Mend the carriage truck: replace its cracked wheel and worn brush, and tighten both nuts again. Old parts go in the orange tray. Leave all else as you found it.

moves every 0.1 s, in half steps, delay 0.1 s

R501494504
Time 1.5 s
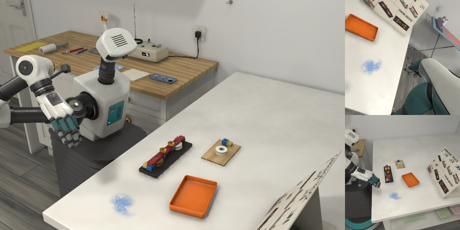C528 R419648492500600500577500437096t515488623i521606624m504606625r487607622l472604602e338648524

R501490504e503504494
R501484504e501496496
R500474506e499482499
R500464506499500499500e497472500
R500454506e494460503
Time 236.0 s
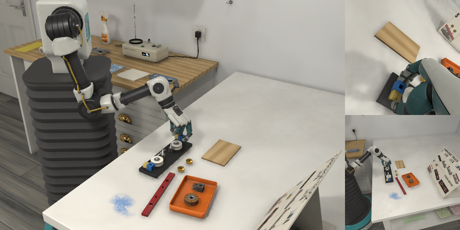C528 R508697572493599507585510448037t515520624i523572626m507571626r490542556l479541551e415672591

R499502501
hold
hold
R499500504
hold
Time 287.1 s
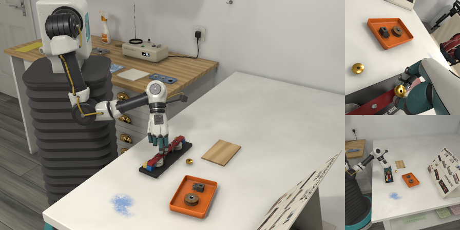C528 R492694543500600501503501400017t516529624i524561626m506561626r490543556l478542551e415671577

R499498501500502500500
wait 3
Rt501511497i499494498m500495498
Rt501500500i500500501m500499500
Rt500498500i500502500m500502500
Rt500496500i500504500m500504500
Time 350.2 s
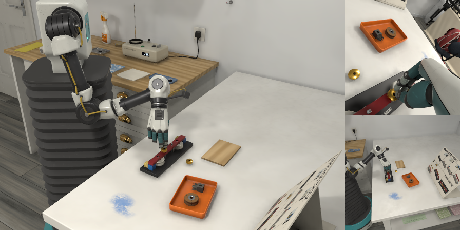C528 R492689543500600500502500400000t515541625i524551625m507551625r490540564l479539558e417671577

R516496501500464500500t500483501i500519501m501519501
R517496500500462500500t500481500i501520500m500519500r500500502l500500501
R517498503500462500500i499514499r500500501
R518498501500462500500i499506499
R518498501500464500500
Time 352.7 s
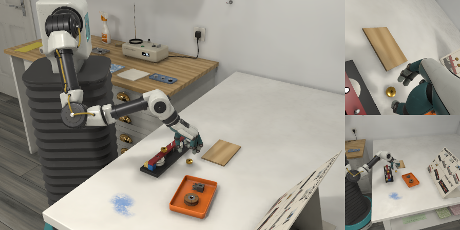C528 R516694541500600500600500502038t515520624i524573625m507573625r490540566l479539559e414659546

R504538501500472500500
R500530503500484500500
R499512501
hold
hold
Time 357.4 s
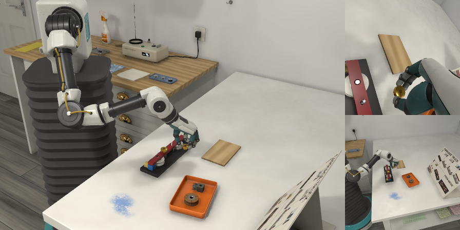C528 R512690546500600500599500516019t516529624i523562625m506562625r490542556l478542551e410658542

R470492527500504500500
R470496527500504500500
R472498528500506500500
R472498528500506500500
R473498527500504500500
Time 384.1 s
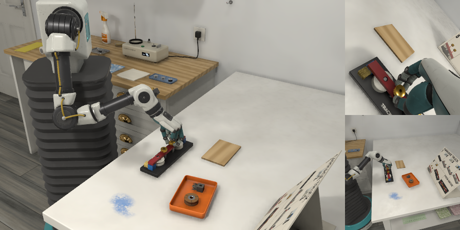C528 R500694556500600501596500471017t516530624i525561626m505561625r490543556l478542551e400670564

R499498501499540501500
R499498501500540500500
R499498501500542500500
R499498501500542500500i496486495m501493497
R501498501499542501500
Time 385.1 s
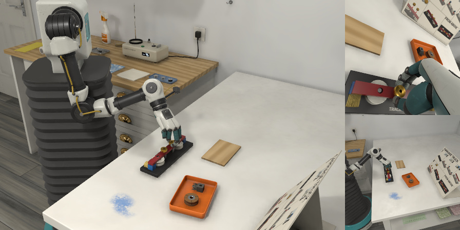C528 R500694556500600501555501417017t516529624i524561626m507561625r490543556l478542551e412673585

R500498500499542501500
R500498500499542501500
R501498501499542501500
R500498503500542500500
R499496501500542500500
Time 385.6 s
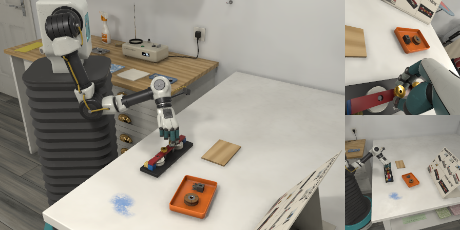C528 R500694556500600500523500403017t515528624i524561626m507561625r490543556l478542551e420671590

R499496501500538500500t503522493i497488495m500494497
R500498500500526500500
hold
R499496501
hold
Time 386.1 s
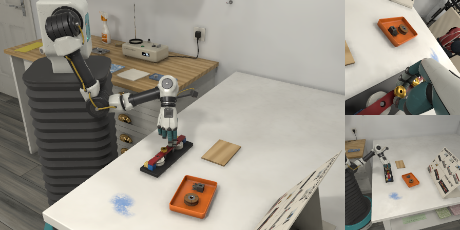C528 R500695556500600500501500400018t514529624i523561625m507561625r490543556l478542551e424670591

hold
Rt502511497i499494498m500497499
Rt499500500i500499500m500499500
Rt500498500i500502500m500502500
Rt500496500i500504500m500504500
Rt501491500i500512500m500511500r500499502l500499501
Rm500510500r500498506l501498505
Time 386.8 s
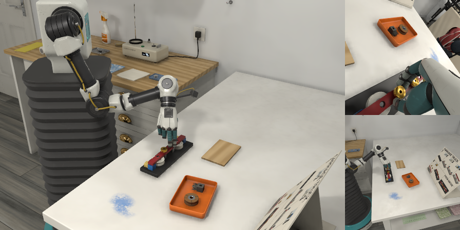C528 R500694556500600501501501400029t514523624i523567625m507567625r490543556l478541551e424670591

Rt501496500i500507500r500498506l501499504
Rt500501500r500498504l501498504
Rr500500505l501499504
Rt500501500m499500500r500500504l500500504
R499496501500484500500r500500502
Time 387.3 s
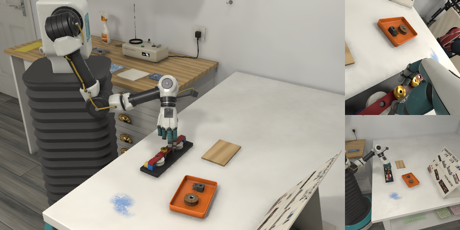C528 R500694556500600501501501400039t515520624i523574626m507574625r490540565l479539558e424670591

R499496501500458500500r500500501
R499496501500436500500
R497496503499426499500
R499496501499424499500
R499498501500424500500
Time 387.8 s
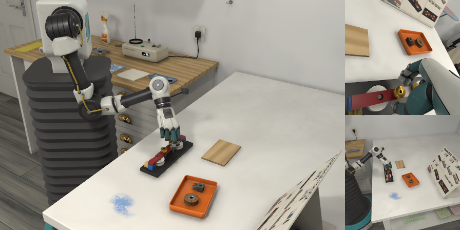C528 R500694556500600500548500412039t515520624i523574626m506574625r490540566l478539559e413672587

R499498501500426500500
R499498501500426500500
R499496501501424499500
R499496501501424499500
R499498501501424499500
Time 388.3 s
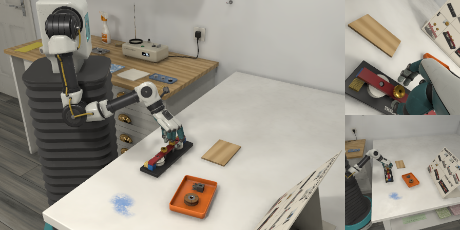C528 R500694556500600500590500457039t515520624i523574626m506574625r490540566l478539559e402671569

R500498503500426500500
R500498503500426500500
R500498503501426499500
R499498501503424500500
R500496500503424500500
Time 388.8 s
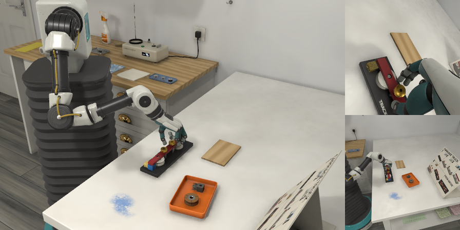C528 R500694556500600500598500518039t515520624i523574626m506574625r490540566l478539559e398661545

R501498501501424501500
R503498500500426500500
R501496501500426500500
R500496500500426500500
R500496500501424501500
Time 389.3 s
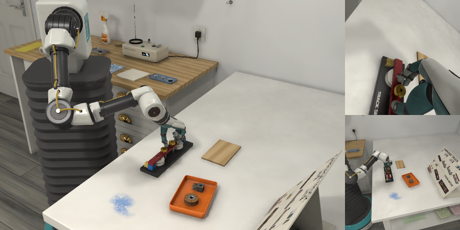C528 R500694556500600499569501573039t515520624i523574626m506574625r490540566l478539559e406652534

R500498500501424501500
R501498501501424501500
R500498503500424500500
R500496503500424500500
R500496503500426500500
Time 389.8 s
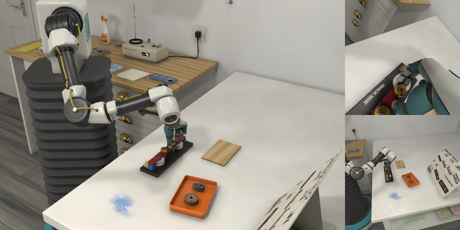C528 R500695556500600500512500599039t515520624i523574626m506574625r490540566l478539559e422653540

R500496503500440500500
R499496501500466500500
hold
hold
hold
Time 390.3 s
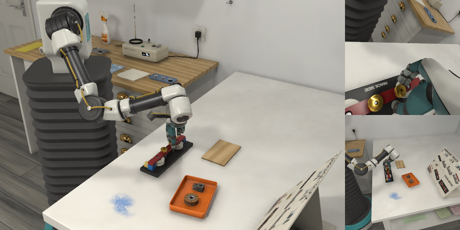C528 R500694556500600501484499599039t515520624i523574626m506574625r490540566l478539559e430653546

Rt500505500i500495500m500496500
hold
Ri500495500m500496500
Rt500504500i500495500m500496500
Ri500495500m500496500
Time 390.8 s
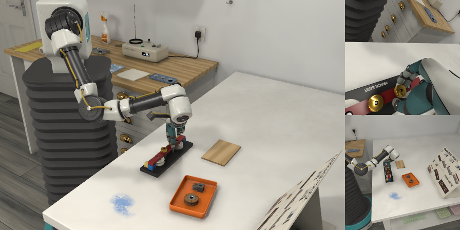C528 R500694556500600500485500599028t515525624i523568626m506568625r490540566l478539559e430653546

Rt500504500i500494500m500496500
Rt500504500i500494500m500496500
Rt500504500i500500499m500495500
Ri500496499m500499500
Rt501510497i499492498m500496498r500500498l501500499
Rt501515495i499490497m500494496r500500497l501500497
Rt501514496m500494497r500500497
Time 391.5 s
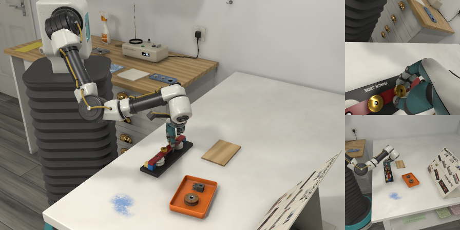C528 R500694556500600500485500599019t515530624i524564626m506564625r490540565l479539559e430653546

R499496501499502501500t501514496i498489497m500493498r500500497l501500497
R499496501499514501500r500500497
R499498501500526500500l500500498
R499498501500532500500r500501497l500500498
R499498501500534500500t502516495i498489497m500492497l500500498
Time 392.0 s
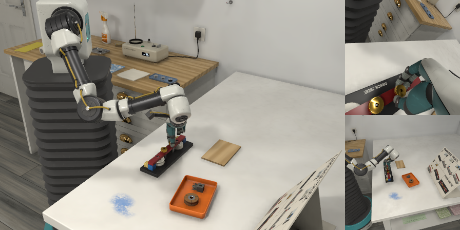C528 R500695556500600500496500600018t514531624i524563626m506564625r490540560l479540554e426653543

R499498501500534500500t503518494i498488496m500491496r500501497l500501498
R500498503499536499500t504520493i498487496m500490496l500501498
R501498501499538499500r500501498
R501498501499540499500m499490496l500501499
R500498500501540499500r500501499
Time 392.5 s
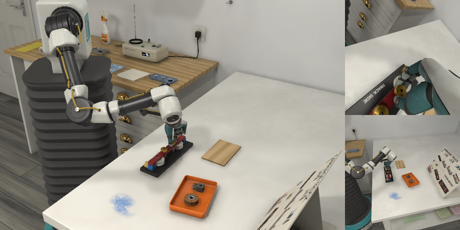C528 R500695556500600500525500597017t515531624i524563626m507564625r490542557l479541552e418652538

R500498503500542500500
R500498503500542500500
R500498503500542500500
R500498500500542500500
R500498500499542499500
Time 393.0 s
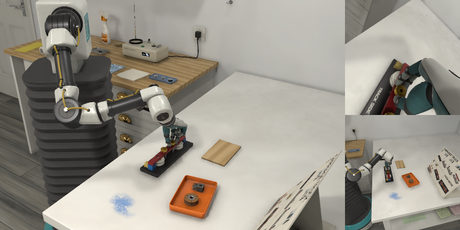C528 R500695556499600501557500582017t515531624i524562626m506563625r490542556l478541551e409651534

R501498501499542499500
R501498501499542499500
R500498500500540500500
R500498500500540500500
R500500500499542501500
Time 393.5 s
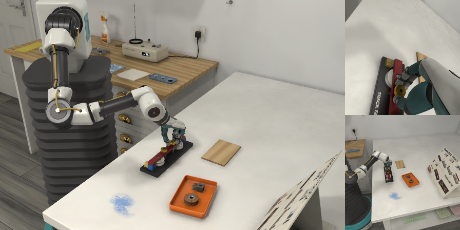C528 R500694556500600501581499558017t515531624i524563626m506563625r490542556l478541551e402653535

R500498500499542501500
R500500500499542501500
R501500499499542499500
R500500500497542500500
R500500500499542501500
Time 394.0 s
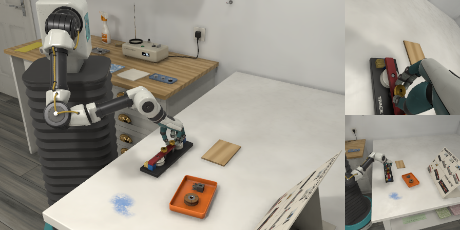C528 R500695556500600501596499526017t516531624i524563626m506562625r490542556l478541551e398659543

R501500501499542501500i497486495m500492497r499501500
R500500500499542501500
R500500500499542501500
R500500500499542501500
R501500501499542501500
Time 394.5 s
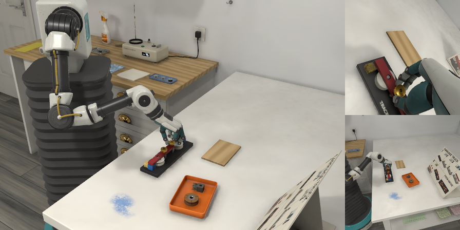C528 R500695556500600501600500492017t516530624i524562626m506562625r489543556l478541551e398667555

R501500501499542501500
R500498500499540501500
R500498500499540501500
R501498501499540501500
R501500501499542501500
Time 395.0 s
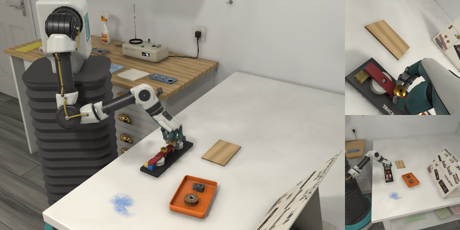C528 R500695556500600501591500458017t516530624i524562626m506562624r489543556l478541551e402672570

R501498501499542499500t501521493m500494498
R501498501499542499500
R501498501499542501500
R500498500499542501500
R500498500499542501500
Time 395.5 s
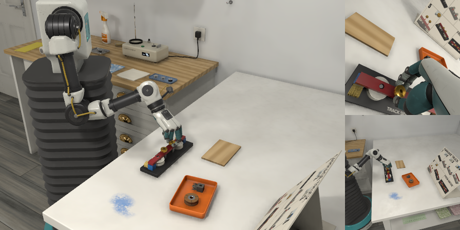C528 R500695556500600500571500430017t515530624i524562626m506562625r489543556l478541551e408673581

R500498500500540500500
R500498500500540500500
R500498500500542500500
R500498500499542501500
R500498500500542503500
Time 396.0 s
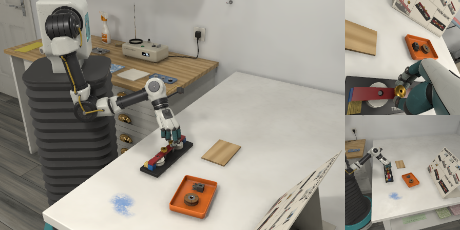C528 R500695556501600500543500410017t514530624i524561626m506562625r489543556l478541551e415672588

R500498500501542501500
R500498500500542500500
R500498500500542500500
R500498500499538501500
R500498500500526500500t505522493i498489496
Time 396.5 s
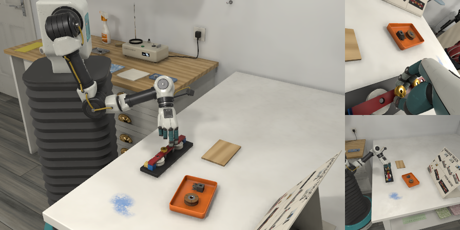C528 R500695556501600500509500400017t514529624i524561625m506562625r489543556l478541551e423670591

hold
hold
hold
Rt502511497i499494498m500497498
Rt499500500i500499500m500500501
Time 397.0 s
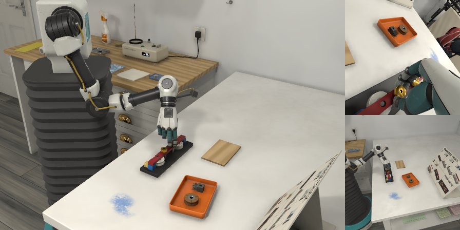C528 R500695556501600500501500400018t514529624i524561625m506562625r489543556l478541551e424670591

Rt500498500i500502500m500502500
Rt500497500i500504500m500504500
R499498501t501491500i500513500m500511500r500499502l500499501
Rt501491500i500511500r500498504l501497503
Rt501495500r500499503l501498505
Rt501500500r500499506
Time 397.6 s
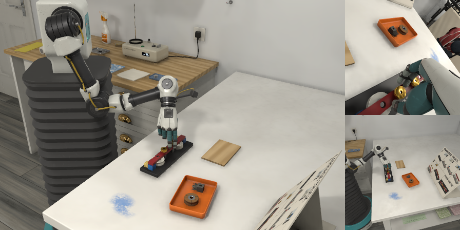C528 R500695556501600500501500400039t515519625i524573626m506573625r490541559l479539553e424670591

Rt500502500l500500502
Rr500499505l500500502
Rr500500502
R499496501r500500502l500500502
R499496501500486500500
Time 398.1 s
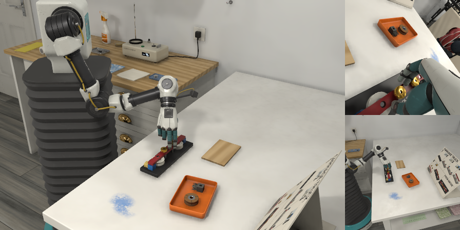C528 R500695556501600500501500400039t515520625i524574625m506574625r490540565l478539558e424670591

R499496501500458500500l501500502
R497496503500436500500
R497498503500424500500
R497496503500424500500
R499498501500424500500
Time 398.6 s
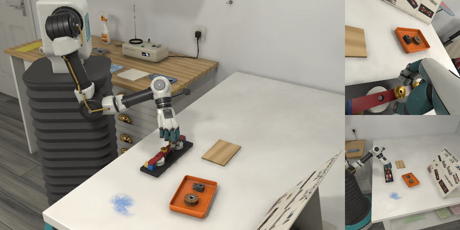C528 R500695556500600500542500409039t515520625i524574625m506574625r490540566l479539560e413672586

R499496501500426500500
R499498501500426500500
R499496501500426500500
R499496501501424499500
R499496501501424499500
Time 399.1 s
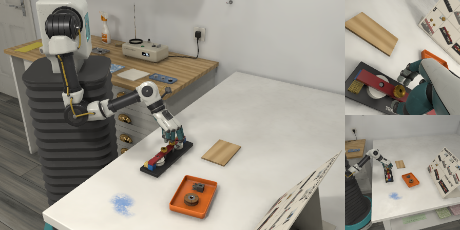C528 R500695556499600500587501451039t515520625i524574625m506574625r490540566l479539560e402672570

R499498501501424499500
R500498503500426500500
R501498501500424500500
R501498501501424499500
R501496501503424500500
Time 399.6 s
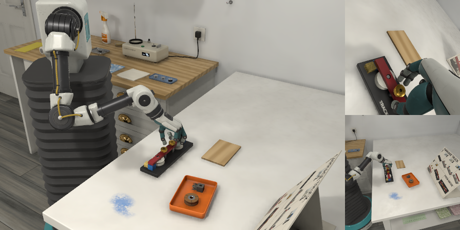C528 R500695556500600499599500513039t515520625i524574625m506574625r490540566l479539560e398661545

R500496503501426501500
R501496501501426501500
R500496500501424501500
R501496499501424501500
R500496500501424499500
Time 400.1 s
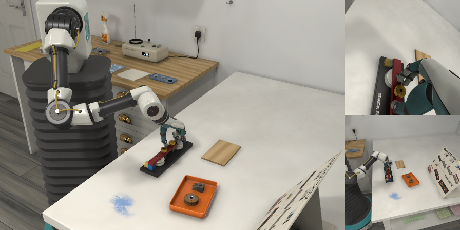C528 R500694556500600500573501569039t515520625i524574625m506574625r490540566l479539560e406652534

R501498501501426499500
R500498500500424500500
R501496501501424501500
R500496503500424500500
R500496503500424500500
